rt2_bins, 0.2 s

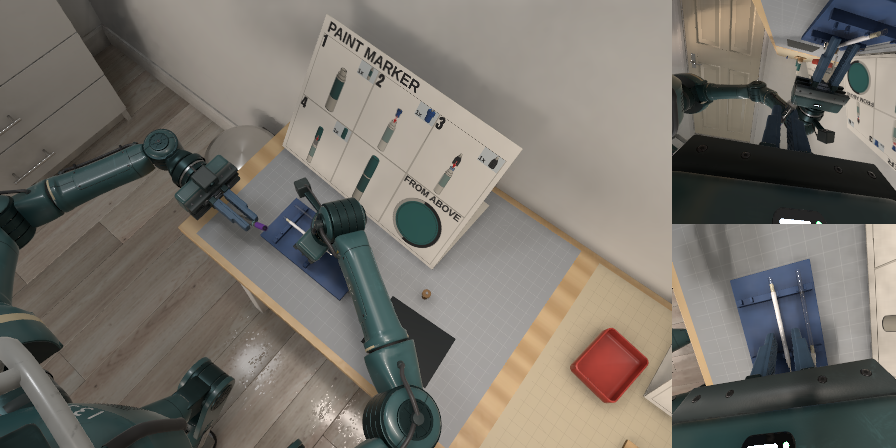R 524 96 26, 0 34 -94, 100 0 0, 22. L 448 177 132, 0 -100 -9, 100 0 0, 10. Base. Camera 286 -167 898, 31 26 -91, 65 -76 0

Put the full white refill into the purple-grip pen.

0 128 128 128 128 128 128 255 128 128 128 128 128 128 254 128 128 128
